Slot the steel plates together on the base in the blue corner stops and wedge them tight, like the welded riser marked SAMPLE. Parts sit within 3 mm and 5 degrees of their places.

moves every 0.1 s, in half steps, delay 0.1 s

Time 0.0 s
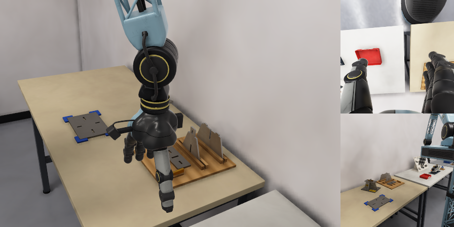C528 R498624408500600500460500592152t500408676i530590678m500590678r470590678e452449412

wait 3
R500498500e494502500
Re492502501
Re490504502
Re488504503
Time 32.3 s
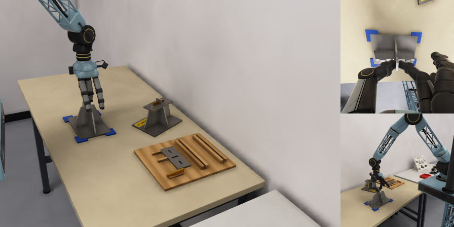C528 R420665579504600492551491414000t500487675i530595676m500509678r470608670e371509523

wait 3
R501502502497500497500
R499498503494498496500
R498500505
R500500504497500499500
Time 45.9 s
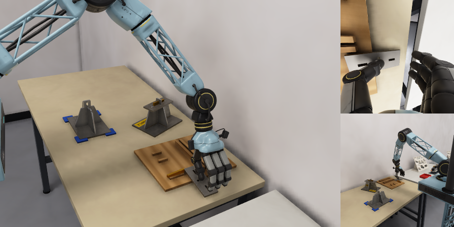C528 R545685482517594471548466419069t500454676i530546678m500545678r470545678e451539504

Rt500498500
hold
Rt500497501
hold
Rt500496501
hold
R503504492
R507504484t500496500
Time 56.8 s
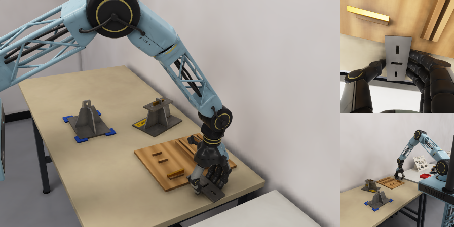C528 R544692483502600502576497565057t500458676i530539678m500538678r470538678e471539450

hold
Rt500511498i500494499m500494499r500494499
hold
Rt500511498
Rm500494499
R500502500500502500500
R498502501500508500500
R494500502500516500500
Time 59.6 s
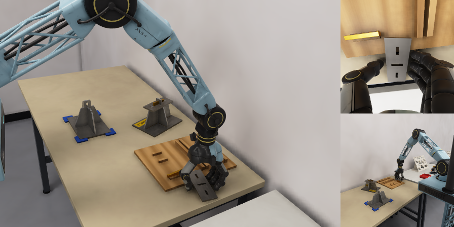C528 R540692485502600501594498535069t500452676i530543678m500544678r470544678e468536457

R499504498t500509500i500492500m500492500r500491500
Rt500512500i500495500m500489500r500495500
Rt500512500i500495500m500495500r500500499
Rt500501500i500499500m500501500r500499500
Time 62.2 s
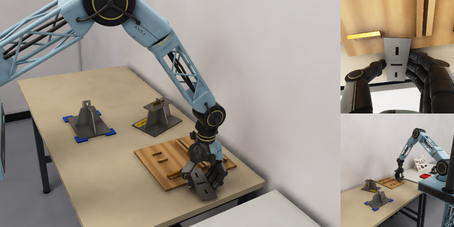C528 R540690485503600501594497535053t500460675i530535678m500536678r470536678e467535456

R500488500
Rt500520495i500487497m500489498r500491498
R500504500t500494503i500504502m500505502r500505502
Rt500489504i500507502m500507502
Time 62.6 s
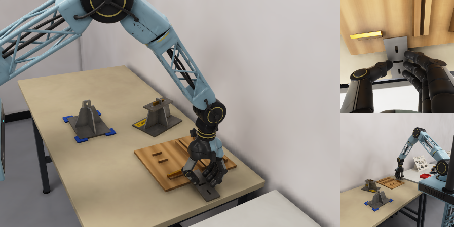C528 R540688485503600501594497535025t500478671i530525676m500525676r470525676e466533456

Ri500510503
Ri500510503
Ri500510503
R500500500500500500500i500510503
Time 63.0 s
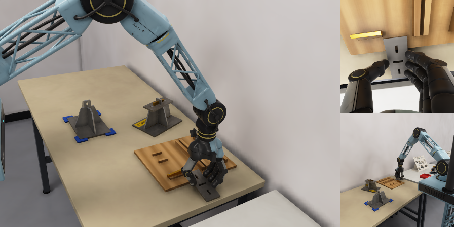C528 R540688485503600502594497535043t500466676i530529677m500532678r470532678e466533456

Ri500502500
Ri500498499
Ri500497499
Ri500498500
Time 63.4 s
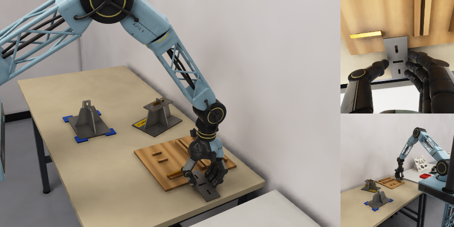C528 R540688485503600502594497535043t500466676i530535678m500532678r470532678e466533455

R500500500t500498501i500500501m500501501r500502501
Rt500488504i500514502m500512503r500515502
Rt500468506i500542503m500531505r500543504
Rt500455503i500573489m500542502r500573489
Rt500456498i500567482m500540498r500567482
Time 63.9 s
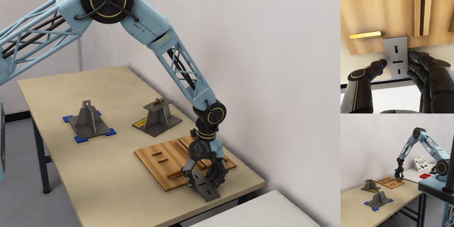C528 R540688485503600501594497535067t500455680i530549682m500545682r470549682e466533456

Rt500469494i500541482m500530495r500541482
Rt500483495i500516490r500519488
Rt500490496i500513490r500512491
Rt500495498r500509493
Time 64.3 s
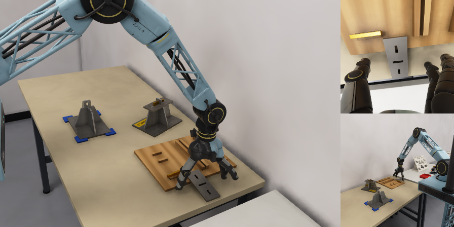C528 R540688485503600502594497535152t500412678i530615665m500588679r470615665e466533456

R500500500500498500500t500500499m500498500r500507495
R503504501500488500500t500505500m500495500
R503508501498480501500t500508500m500492500
R503510501498478501500t500510499m500490499
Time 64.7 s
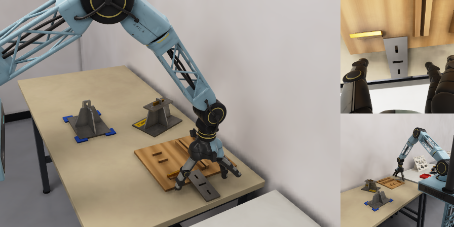C528 R540689485503600502592497539152t500411676i530624658m500587679r470625657e467533455

R503508503500480500500t500510499m500490499
Rt500509499m500490499
Rt500507500m500490500
R500500500500500500500t500506500m500490500
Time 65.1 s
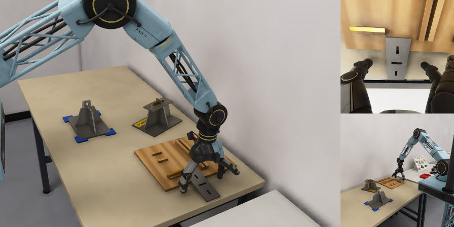C528 R541690485502600501586497550128t500423676i530624657m500574678r470625657e468535454

Rt500506500m500489500
Rt500507500m500489500
R500498500t500508499m500489500
Rt500508499m500489500
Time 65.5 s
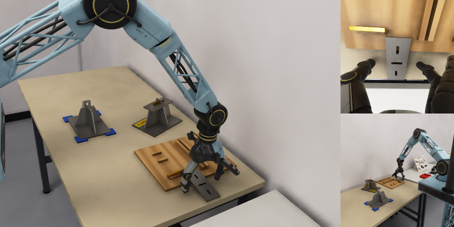C528 R541690485502600501586497551108t500430676i530624657m500561678r470625657e468535454

Rt500508500m500488500
Rt500508500m500489500
Rt500509500m500495500
Rt500510500m500497500
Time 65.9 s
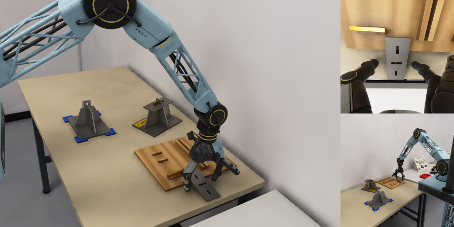C528 R541690485502600501586497551086t500438676i530624657m500548678r470625657e468535454

Rt500510500
Rt500509500
Rt500501500m500495500r500499501
Rt500501500m500499500r500499500
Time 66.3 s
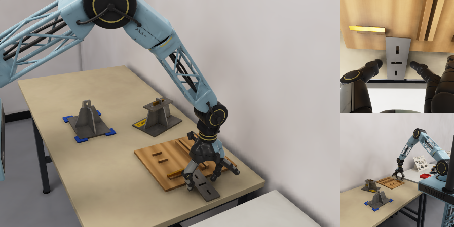C528 R541690485502600501586497550073t500449676i530624657m500545678r470625657e468535454

Rt500503500
Rm500497500r500500499
R500502500t500501500m500501500r500501499
R500504500t500502500
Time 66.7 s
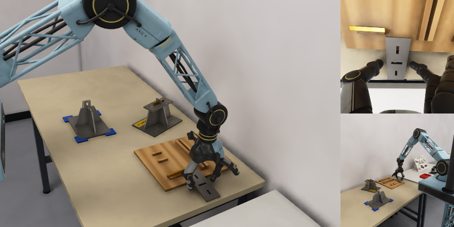C528 R541690485502600501586497550068t500451676i530624657m500543678r470623657e468535454

R500504500r500500501
R500504500r500501500
R500506500
R500506500
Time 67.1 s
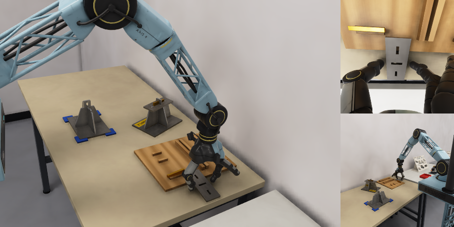C528 R541691485502600501586497550068t500453676i530624657m500544678r470625656e468536454

R500506500
R499504498m500499500
R499504498t500504500m500496500
Rt500508500m500493500
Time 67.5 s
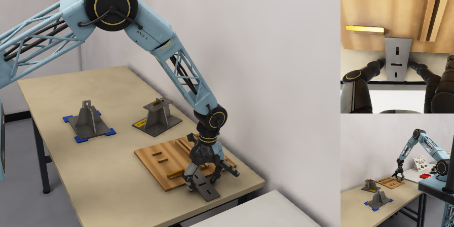C528 R541692485502600501586497550068t500453676i530624657m500544678r470625656e469537454

R500504500t500511500m500495500
Rt500505500m500495500
Rt500505500m500495500
Rt500502500m500497500r500499501
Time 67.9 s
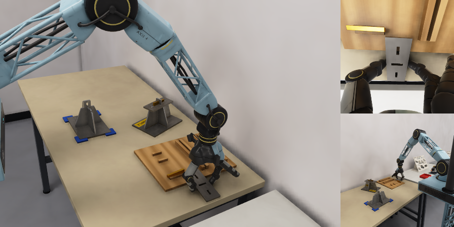C528 R541692485502600501586498550056t500459676i530624657m500538678r470625656e469537454

Rt500508499i500496503m500490498r500497503
Rt500514497i500493506m500482495r500493506
Rt500516496i500492506m500478494r500491508
Rt500517496i500492506m500478494r500492506
Ri500492506m500478494r500492506
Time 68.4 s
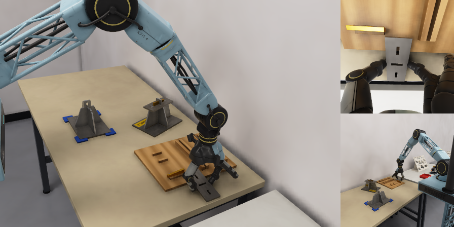C528 R541692485502600501586498551053t500460676i530618662m500536678r470619662e469537454

Rt500516497i500492505r500492506
Ri500492505r500492505
Ri500492505r500493505
Ri500492505
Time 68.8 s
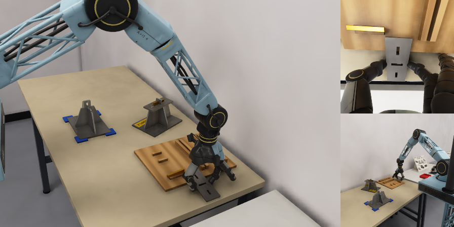C528 R541692485502600501586498550052t500461676i530608669m500536678r470610669e469537454

Ri500492505r500496502
Ri500492504r500501499
R501502504502500499500
R504502509503498501500i500496502r500498501
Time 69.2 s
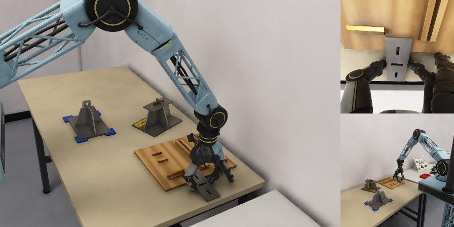C528 R541692485502600501586498550052t500461676i530601674m500536678r470604672e469537454

R503500514505498502500i500496502
R501500519505498502500
R495500521r500497502
R492498523503496501500
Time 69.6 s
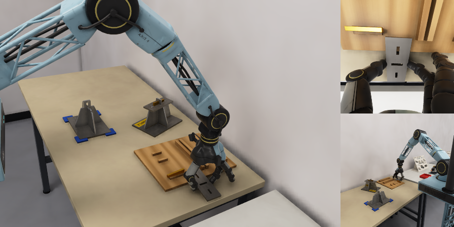C528 R542692486501600504587497550052t500461676i530596676m500536678r470603673e470538452

R491498521
R490498519503496501500t500514497i500499500m500479495r500500499
Rt500506499m500491498r500501500
R497500508t500499500i500499501m500499500
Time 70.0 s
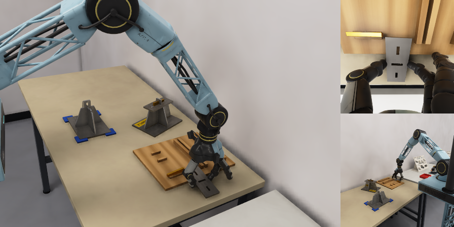C528 R540692490501600506586497550052t500461676i530597676m500536678r470601674e470537453

Rm500501500
Rt500499500r500499500
Rr500499500
Rt500498500i500499500m500501500
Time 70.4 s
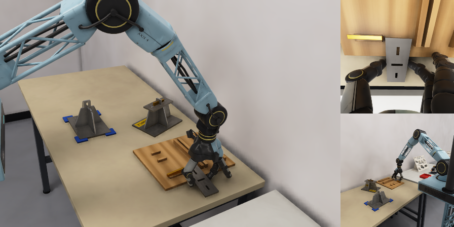C528 R540692491500600506586497551056t500459676i530597676m500538678r470601675e470537453

Rt500494500i500503498m500506500r500501499
Rt500493500i500515491m500507500r500514492
Rt500496500i500518489m500505500r500523485
Ri500519487m500501500r500522485
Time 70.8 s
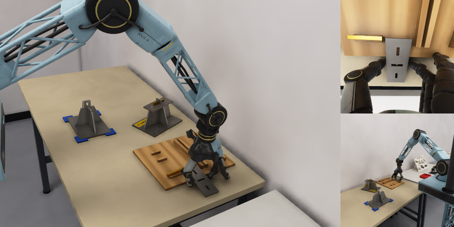C528 R540692491500600506586497551065t500455676i530601673m500543678r470596677e470538453

Ri500515489
R500504500i500510492
Rr500513489
R500504500i500502498
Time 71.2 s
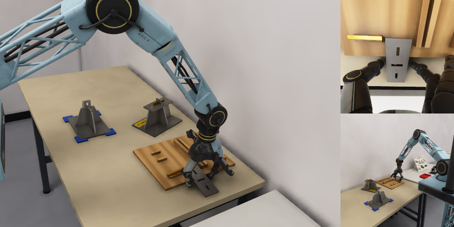C528 R540692491500600506586497551067t500453676i530622659m500544678r470613667e470538453

hold
Ri500501499r500505496
Rr500503497
hold
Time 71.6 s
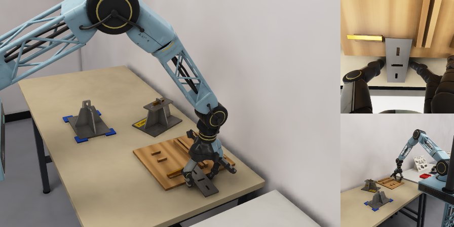C528 R540692491500600505586498551067t500454676i530624657m500544678r470623658e470538453

Rr500501499
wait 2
R501504497
R503506497500500500500t500501500m500499500
Rt500504500m500496500
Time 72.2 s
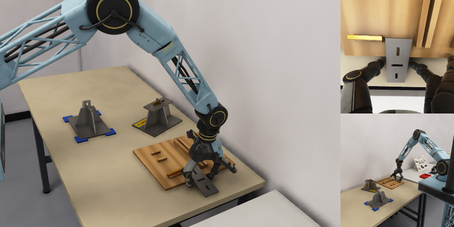C528 R540692491499600505586498551067t500454676i530624657m500544678r470625657e470538453

Rt500508500m500492500
R501504497502500499500t500511500m500490500
Rt500506500i500499501m500492499r500498501
Rt500512497i500495505m500481495r500494505
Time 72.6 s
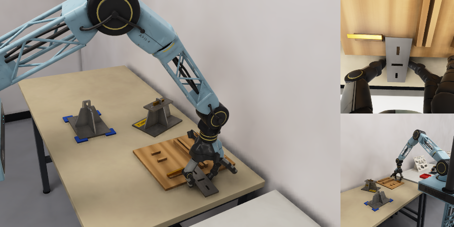C528 R540692490498600505586499551056t500459676i530624657m500538678r470625657e470539453

Rt500519495i500493506m500471491r500493506
Rt500519495i500493506m500471491r500492506
Rt500522495i500492506m500469490r500492506
Rt500521495i500492506r500492506
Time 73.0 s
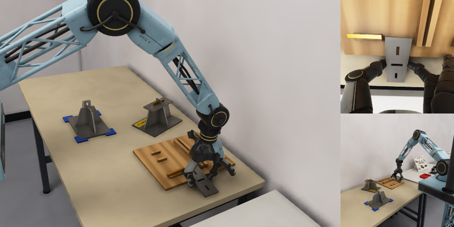C528 R540693490498600505586499551052t500460675i530618663m500535677r470616664e470539453

Ri500492506r500492505
Ri500492505r500492505
Ri500492505r500492505
Ri500494504r500492505
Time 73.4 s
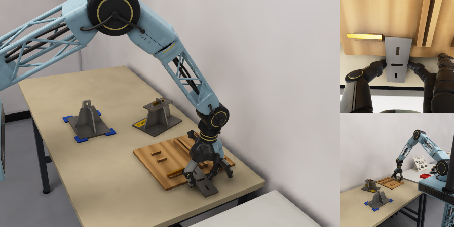C528 R540693490498600505586499551052t500460675i530608670m500535677r470607670e470539453

Ri500493504r500492504
Ri500495503r500493503
Ri500497502r500495502
Ri500496502r500496502
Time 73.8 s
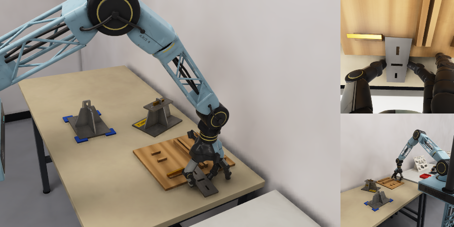C528 R540692490499600505586499551052t500460675i530605672m500535678r470597675e470539453

Ri500497501
hold
Ri500495502
Ri500493503
R501502502
R501498502i500492504
R501494502
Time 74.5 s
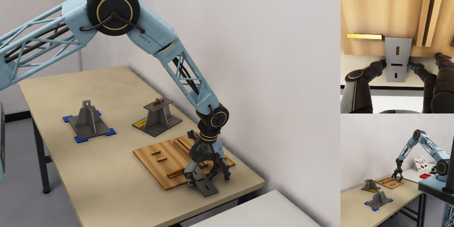C528 R540692490499600505586498551052t500460675i530602673m500535678r470594677e470539453

R501488502
R502486499
R502486499
hold
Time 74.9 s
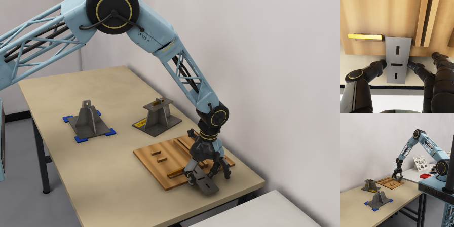C528 R541691491499600506586498551052t500461675i530596676m500535678r470594677e470538453

R500494500
R500496500
hold
hold
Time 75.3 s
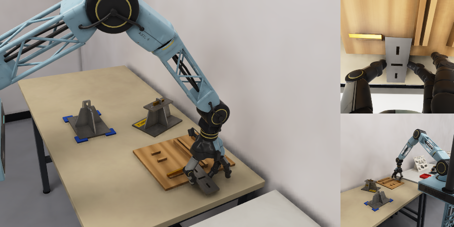C528 R541690491499600506586498551052t500461675i530595676m500535678r470594677e469537453

hold
hold
R498480501
R493464505
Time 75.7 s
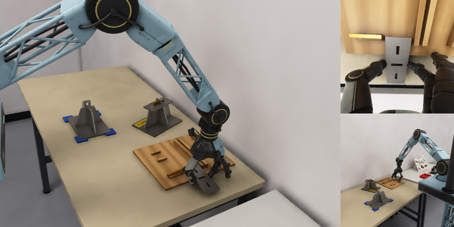C528 R541690491499600505586498551052t500461675i530595676m500535678r470594677e469537453

R475446518
R454444535497500499500
R437454548
R431470553
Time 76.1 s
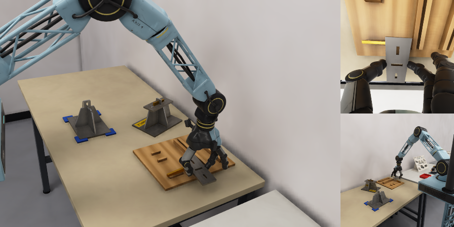C528 R536681494499600505586498551052t500461675i530595676m500535678r470594677e464529455

R429478554498500501500
R427480555
R425480555497500499500
R427480555
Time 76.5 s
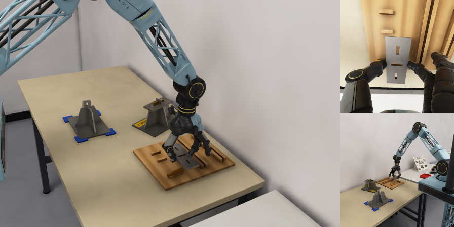C528 R520676506500600504586498551052t500461675i530595676m500535678r470594677e455520463

R427478555498500501500
R427480555498500501500
R427480555
R428480556497500499500
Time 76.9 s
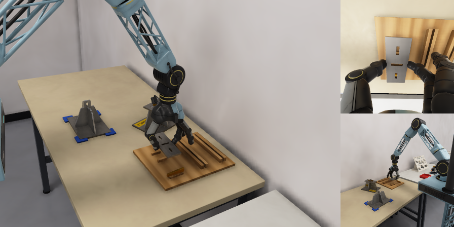C528 R504673517501600502586498551052t500461675i530595676m500535678r470594677e446514471

R427480555
R425480555498498501500
R427480555498498501500e462482528
R427480555498500501500e460484529
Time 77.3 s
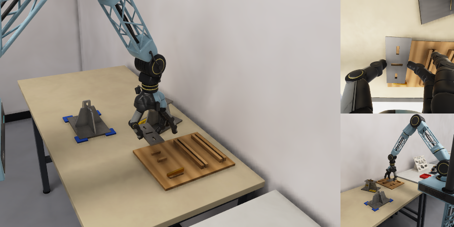C528 R488669529502600501586498551052t500461675i530595676m500535678r470594677e436509479

R427480555497500499500e457484532
R427480555
R428480556498500501500
R427480555498500501500
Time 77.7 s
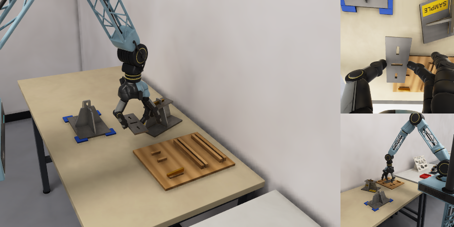C528 R473665541503600499586498551052t500461675i530595676m500535678r470594677e426505486

R427480555
R427480555497500499500
R427480555
R426480557
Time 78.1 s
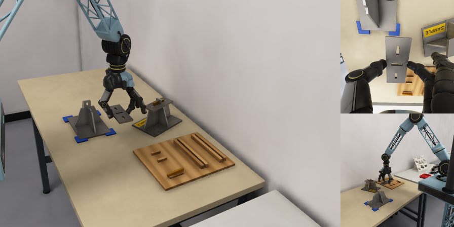C528 R457662553503600498586499551052t500461675i530595676m500535678r470594677e417502492

R427480555498498501500
R427480555
R427480555497500499500
R427480555
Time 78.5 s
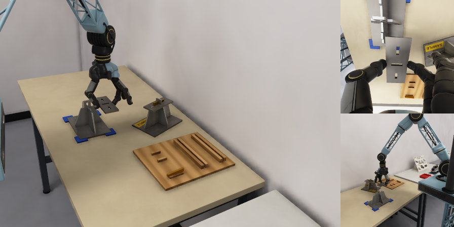C528 R441658564503600496585499552052t500461675i530595676m500535678r470594677e408501498

R427482555
R431488553500500500500
R443504542
R462516530
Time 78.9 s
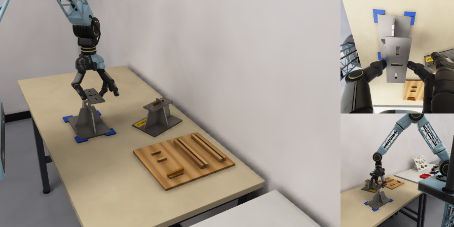C528 R425655576504600495586499551052t500461675i530595676m500535678r470594677e400501504

R484518513498500501500
R494512502
hold
R500498500502500499500
